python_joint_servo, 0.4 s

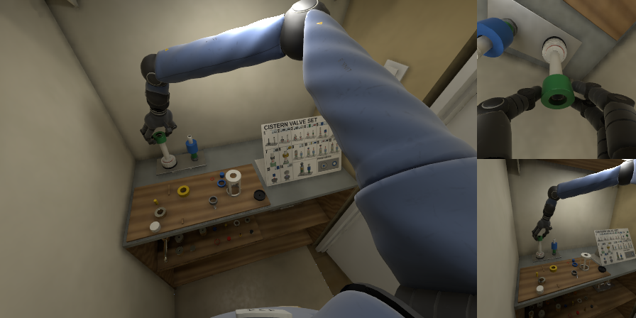R joints 105 8 -109 88 -54 -3 53, 878 213 1023, 34 27 -90, -50 86 7, 45, tips 0 -34 176, 15 34 178, -15 33 178. Torso joints 721. Camera 138 -18 1540, 70 -14 -70, -19 -98 0
arm.servo_j([1.829, 0.133, -1.906, 1.535, -0.944, -0.048, 0.929])
arm.gripper.move(0.045)
arm.move_thumb(0.000, -0.034, 0.176)
arm.move_index(0.015, 0.034, 0.178)
arm.move_middle(-0.015, 0.033, 0.178)
torso.move(0.721)

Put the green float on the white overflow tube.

arm.servo_j([1.756, 0.126, -1.948, 1.529, -0.883, -0.126, 0.908])
arm.gripper.move(0.030)
arm.move_thumb(0.000, -0.025, 0.174)
arm.move_index(0.015, 0.027, 0.176)
arm.move_middle(-0.015, 0.025, 0.176)
torso.move(0.723)
